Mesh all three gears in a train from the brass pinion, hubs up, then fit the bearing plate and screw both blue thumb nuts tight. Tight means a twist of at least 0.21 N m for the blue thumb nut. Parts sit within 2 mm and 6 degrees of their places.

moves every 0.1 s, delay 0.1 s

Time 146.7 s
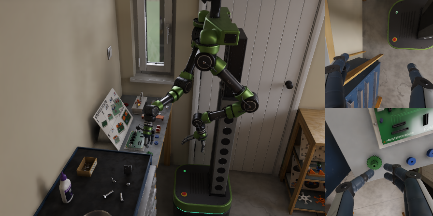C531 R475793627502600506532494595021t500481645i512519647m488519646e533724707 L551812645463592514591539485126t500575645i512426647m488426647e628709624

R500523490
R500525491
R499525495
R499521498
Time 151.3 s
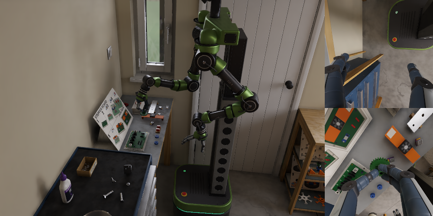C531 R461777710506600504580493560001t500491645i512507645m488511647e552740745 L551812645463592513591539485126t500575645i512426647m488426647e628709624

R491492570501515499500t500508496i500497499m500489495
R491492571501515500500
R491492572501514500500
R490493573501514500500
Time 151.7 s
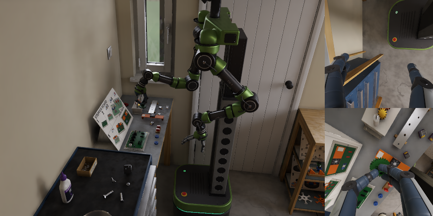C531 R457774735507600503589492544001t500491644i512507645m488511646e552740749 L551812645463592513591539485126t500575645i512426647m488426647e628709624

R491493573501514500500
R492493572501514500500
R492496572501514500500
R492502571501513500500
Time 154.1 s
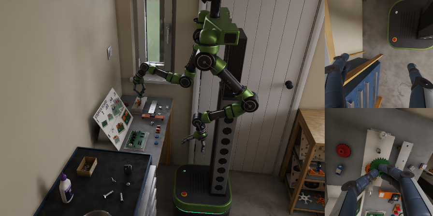C531 R450780782508600501598492518001t500491644i512507645m488511646e544738757 L551812645463592513591539485126t500575645i512426647m488426647e628709624

hold
R500502500
R501503500
R501505500
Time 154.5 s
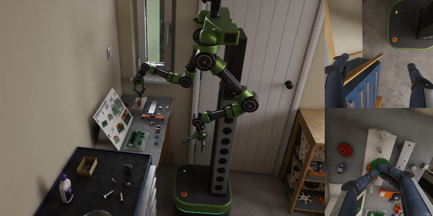C531 R450780782506600499598494518001t500491644i512507645m488511646e545738757 L551812645463592513591539485126t500575645i512426647m488426647e628709624

R501505500t500508497m500488495
R501505500
R501506500
R501506500
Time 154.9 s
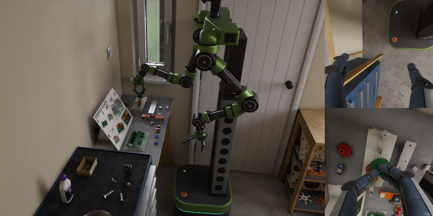C531 R450782782506600499598495518001t500491645i512507645m488511646e545738757 L551812645463592513591539485126t500575645i512426647m488426647e628709624

R501506500
R500506499500500501500
R500506499
R501506499
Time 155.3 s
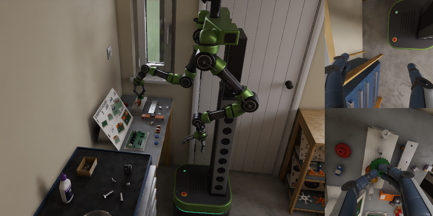C531 R450784782505600499598495518001t500491645i512507645m488511646e545738757 L551812645463592513591539485126t500575645i512426647m488426647e628709624

R501506499
R501507499t500507497i500499500m500489495
R501507499t500508497i500498500m500488495
R501507499
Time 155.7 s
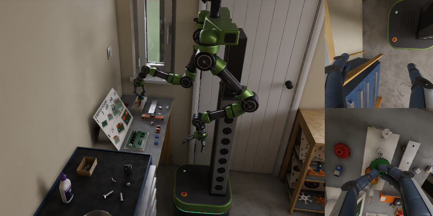C531 R450786782505600499598495518001t500491645i512507646m488511646e546738757 L551812645463592513591539485126t500575645i512426647m488426647e628709624

R501507499i500497499
R501507499m500489495
R500507500
R500507500
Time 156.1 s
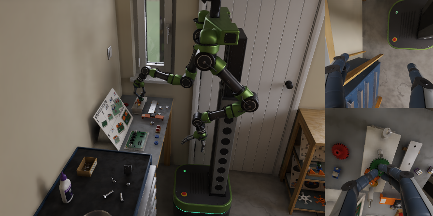C531 R450788782505600499598495518001t500491645i512507646m488510646e546738757 L551812645463592513591539485126t500575645i512426647m488426647e628709624

R500505500
Rt500506498i500501500m500491496
hold
Ri500499500
Ri500499500
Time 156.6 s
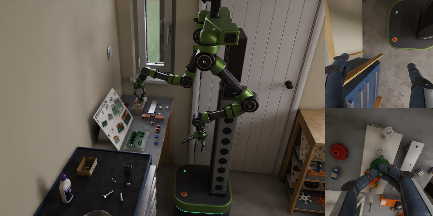C531 R450790782505600499598495518002t500491645i512508646m488511646e546738757 L551812645463592513591539485126t500575645i512426647m488426647e628709624

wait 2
Rt500503499m500495498
R500499499t500501500i500499500m500499500
Rt500498500i500502500m500501500
R501497499t500497500i500503500m500503500
R501491500t500496500i500505500m500504500
R499483500t500492500i500509500m500507500
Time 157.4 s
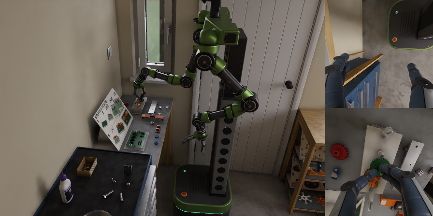C531 R450789782505600499598495518008t500488645i512510646m488514647e546738757 L551812645463592513591539485126t500575645i512426647m488426647e628709624

R491475501i500510500m500508500
R480472503500502500500m500504500
R467485505500503499500i500503501m500500499
R457503507501504499500i500500501m500498500
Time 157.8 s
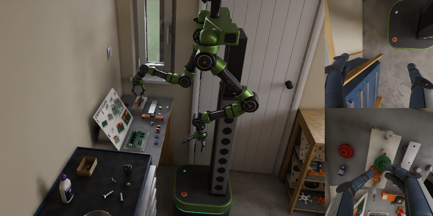C531 R445782782505600499598495517022t500481645i512520646m488520646e541737759 L551812645463592513591539485126t500575645i512426647m488426647e628709624

R450520508501504499500
R447528510501505500500i500499500
R450529509501505500500
R457527508501504500500
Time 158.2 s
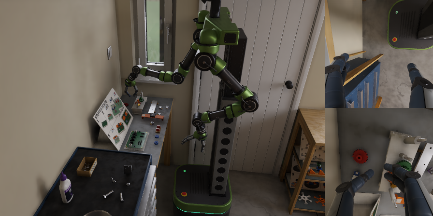C531 R430788785507600499599494512021t500481645i512519647m488518647e529732761 L551812645463592513591539485126t500575645i512426647m488426647e628709624

R467521505501503500500
R477516504501502501500
R487509502
R493505501
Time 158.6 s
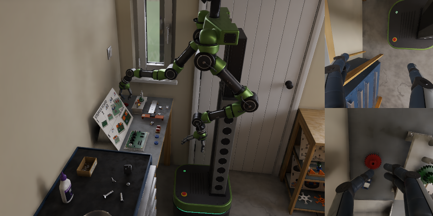C531 R420795787507600500599493509021t500481645i512519647m488518647e516725764 L551812645463592513591539485126t500575645i512426647m488426647e628709624

hold
hold
hold
hold
R497507500t500498500i500501500m500502500
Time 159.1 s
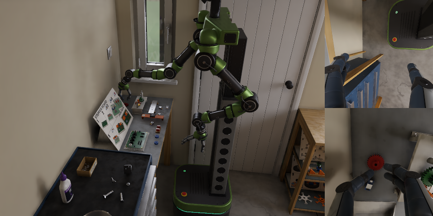C531 R418796787506600500599494509021t500481645i512519647m488518647e514723765 L551812645463592513591539485126t500575645i512426647m488426647e628709624

R493515501
R492521501
R494523500
R497523499
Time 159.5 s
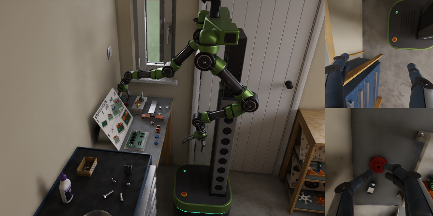C531 R416801787507600500599493509024t500479645i512520647m488520647e511721766 L551812645463592513591539485126t500575645i512426647m488426647e628709624

R499520499
R500514500501501501500
hold
hold
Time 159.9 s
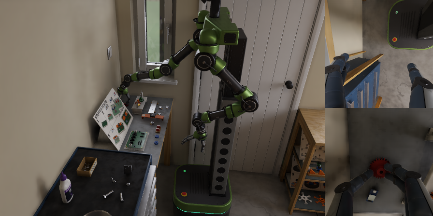C531 R415807787506600501599494508024t500479645i512520647m488520647e506717767 L551812645463592513591539485126t500575645i512426647m488426647e628709624

R501500500500500500500
hold
hold
hold
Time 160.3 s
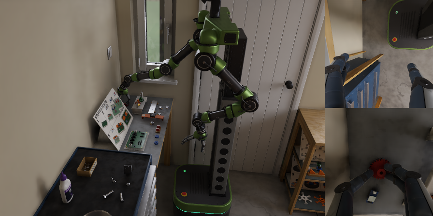C531 R415808787506600501599494508024t500479645i512520647m488520647e506716767 L551812645463592513591539485126t500575645i512426647m488426647e628709624

Rt500504500i500495500m500496500
Ri500494500m500495500
Rt500504500i500494500m500495500
Rt500504501i500497500m500500499
Rt500502499i500497498m500498499
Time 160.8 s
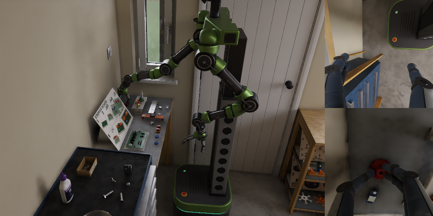C531 R415808787506600501599494508016t500483645i512515647m488517647e506716767 L551812645463592513591539485126t500575645i512426647m488426647e628709624

Rt500505497i500495497m500495498
Rt500508496i500492497m500492498
Rt500505497i500495498m500494498
Rt500505499i500495499
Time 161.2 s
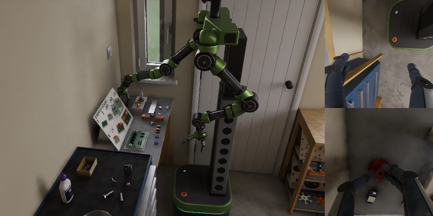C531 R415808787506600501599494508010t500486644i512512646m488514646e506716767 L551812645463592513591539485126t500575645i512426647m488426647e628709624

R501498499
hold
R501497499t500507498i500494498m500495499
R500494499
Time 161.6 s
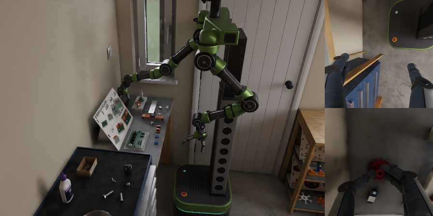C531 R415808787506600501599494508010t500486644i512512646m488514645e506716767 L551812645463592513591539485126t500575645i512426647m488426647e628709624

R501488500t500507497i500493498m500494498
R501479500t500507497m500493498
R505468500
R510458500
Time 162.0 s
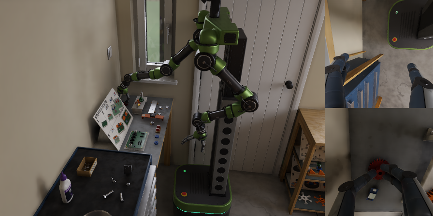C531 R415804787506600501599494508009t500487644i512512646m488514646e509719766 L551812645463592513591539485126t500575645i512426647m488426647e628709624

R519453502
R527453504500501499500
R539459505
R550466505500502499500
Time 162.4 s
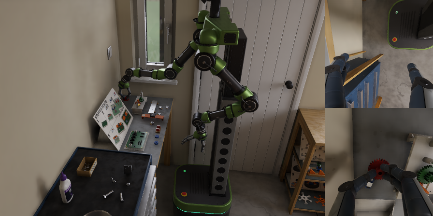C531 R420791787506600501599494508009t500487644i512512646m488514646e517725764 L551812645463592513591539485126t500575645i512426647m488426647e628709624

R558473506500502498500
R560478507
R556485507500502498500
R549492506
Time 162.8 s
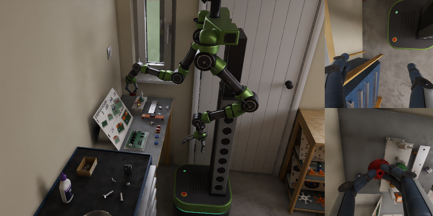C531 R438781790507600501600493506009t500487644i512512646m488514646e535735761 L551812645463592513591539485126t500575645i512426647m488426647e628709624

R535498504
R522503503
R511504502
R505504502
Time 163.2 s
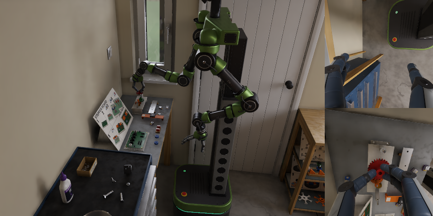C531 R449780791508600501600492505009t500487644i512512646m488514646e541737760 L551812645463592513591539485126t500575645i512426647m488426647e628709624

hold
hold
hold
hold
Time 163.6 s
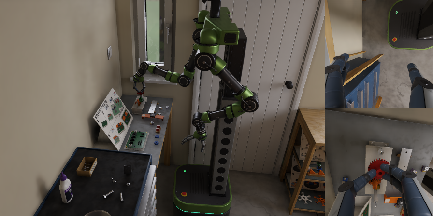C531 R450781792508600501600492505009t500487644i512512646m488514646e542737760 L551812645463592513591539485126t500575645i512426647m488426647e628709624

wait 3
R500500499
R500500499501500499500
R500502499
R500503499t500507498i500492497m500492497
R500505499
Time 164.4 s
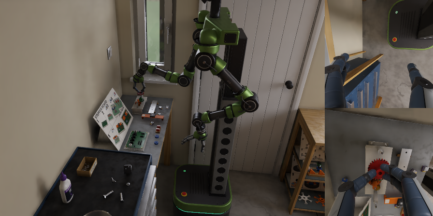C531 R450782792509600501599491505009t500487644i512511646m488513646e542737760 L551812645463592513591539485126t500575645i512426647m488426647e628709624

R500506499
R501506499
R501507500
R501507500
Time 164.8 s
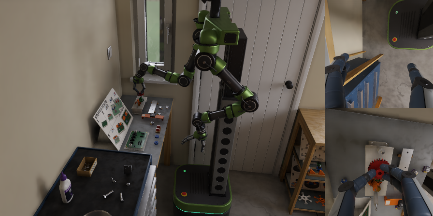C531 R449783791509600502599491505009t500486645i512511646m488513646e542737760 L551812645463592513591539485126t500575645i512426647m488426647e628709624

R502508500
R501500500
Ri500495498m500495498
R501499500
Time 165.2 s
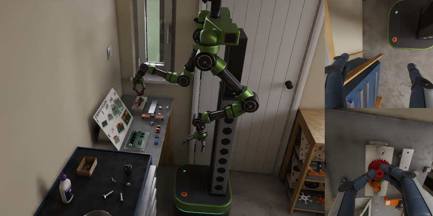C531 R449784791509600502599491505009t500486645i512510646m488512646e542737760 L551812645463592513591539485126t500575645i512426647m488426647e628709624

hold
hold
hold
hold
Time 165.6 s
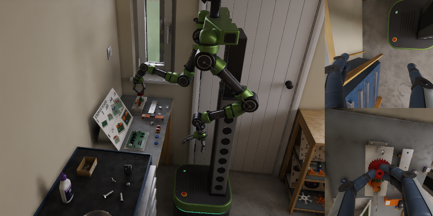C531 R449783791509600502599491505009t500486645i512511646m488513646e542737760 L551812645463592513591539485126t500575645i512426647m488426647e628709624

R501498499
R502497499
R503496499498500505500
R504496500496500509500
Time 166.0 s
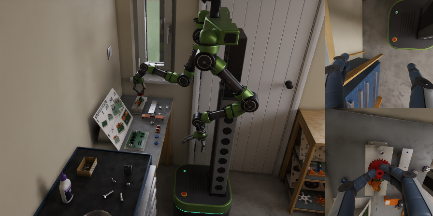C531 R450783791508600501600492505009t500486645i512511646m488513646e542737760 L551812645463592513591539485126t500575645i512426647m488426647e628709624

R504499500495500509500
R502501500
R502504500
R500505500
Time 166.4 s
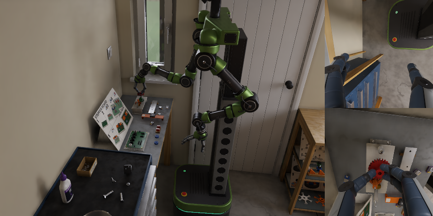C531 R450783791501600497600500505009t500486645i512511646m488513646e546738759 L551812645463592513591539485126t500575645i512426647m488426647e628709624

R500505500
R501506500
R501508500
R500500500
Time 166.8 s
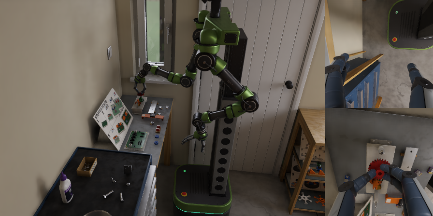C531 R450783791500600497600500505009t500486645i512511645m488513645e546738759 L551812645463592513591539485126t500575645i512426647m488426647e628709624

hold
hold
hold
R501500500
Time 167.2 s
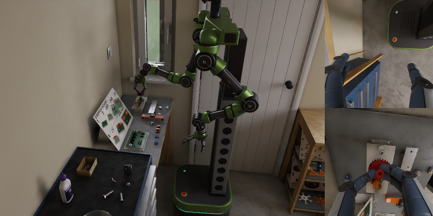C531 R450783791500600497600500505009t500486645i512511645m488513645e546738759 L551812645463592513591539485126t500575645i512426647m488426647e628709624

hold
hold
R501500500
R501499500
R501498500502500500500
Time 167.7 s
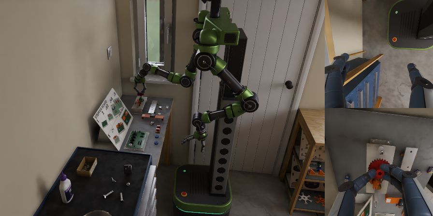C531 R450783791500600497600500505009t500486645i512511645m488513645e546738759 L551812645463592513591539485126t500575645i512426647m488426647e628709624

R501498500503500501500
R501500500503500501500
R501502501
R500504501t500508496
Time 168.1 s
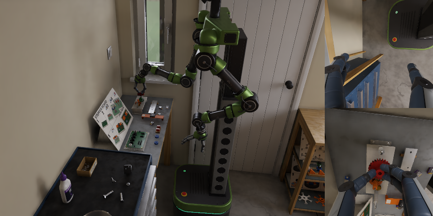C531 R450783792500600499600500505009t500486645i512511646m488513645e547738759 L551812645463592513591539485126t500575645i512426647m488426647e628709624

R500505500
R500507500
R501508500
R500500500
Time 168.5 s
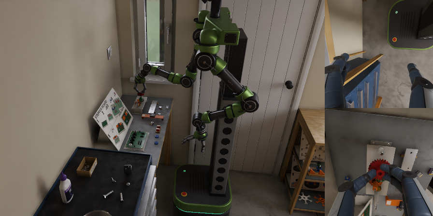C531 R450783792499600500600501505008t500487644i512511645m488513645e547738759 L551812645463592513591539485126t500575645i512426647m488426647e628709624

hold
hold
hold
hold
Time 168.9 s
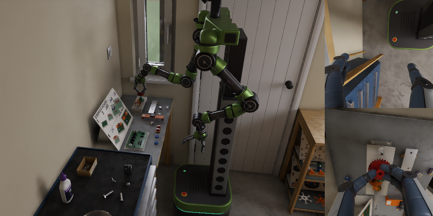C531 R450784792500600500600500505009t500487644i512511646m488513645e547739759 L551812645463592513591539485126t500575645i512426647m488426647e628709624

hold
hold
R501498500
R500498500
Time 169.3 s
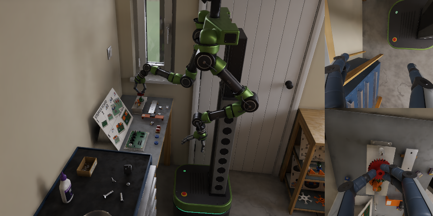C531 R450784792499600500600501505009t500487644i512511646m488513646e547738759 L551812645463592513591539485126t500575645i512426647m488426647e628709624

R499498500500500499500
R498498500500500498500
R498500500
R499502500
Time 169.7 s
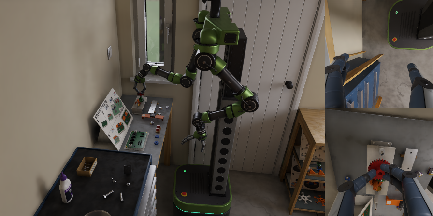C531 R450783792501600500600499505009t500487644i512511646m488513646e545738759 L551812645463592513591539485126t500575645i512426647m488426647e628709624

R500504500t500507498m500492497
R501505500
R501507499
R501508499
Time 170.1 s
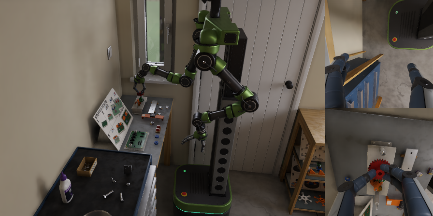C531 R449783792501600500600499505009t500486644i512511645m488513645e545738759 L551812645463592513591539485126t500575645i512426647m488426647e628709624

R500500500i500495499m500494499
hold
hold
hold
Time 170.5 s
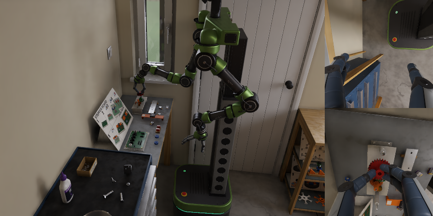C531 R449783792501600500600499505009t500486644i512511646m488513646e545738759 L551812645463592513591539485126t500575645i512426647m488426647e628709624

hold
hold
R501500499
R502499499
